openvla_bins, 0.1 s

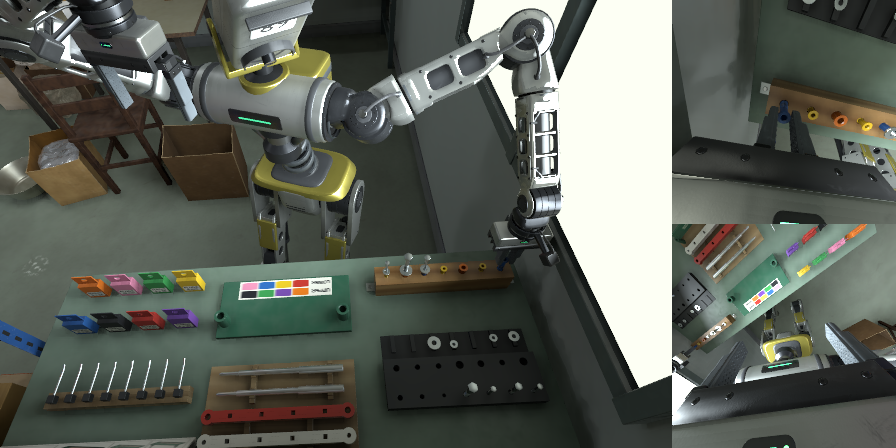R -276 -182 572, 6 59 81, -94 -23 24, 110. L 395 81 873, 6 59 80, -100 7 2, 17. Base. Camera 881, -6 -59 -81

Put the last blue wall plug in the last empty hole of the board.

128 128 128 128 128 128 255 128 129 129 128 128 128 0 128 128 128
